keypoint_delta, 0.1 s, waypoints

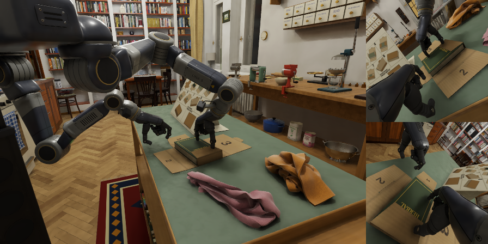R 73 323 727, 1 100 -1, -57 1 82, 55, tips 19 -2 124, 15 92 126, 6 44 71, -10 40 63, -21 40 57. L -110 329 755, 18 98 2, -93 18 -32, 37, tips 15 -11 113, 15 -82 115, 7 -44 74, -10 -40 66, -21 -39 59. Base. Camera 368, -1 32 95, 100 4 0

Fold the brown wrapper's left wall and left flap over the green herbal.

R502506498490502517507499493t496505501i501498500m500500500r500500500l501500501 L505500553518499499512494484t500501500i500501500m500500500r500500501l500500500 B500500500
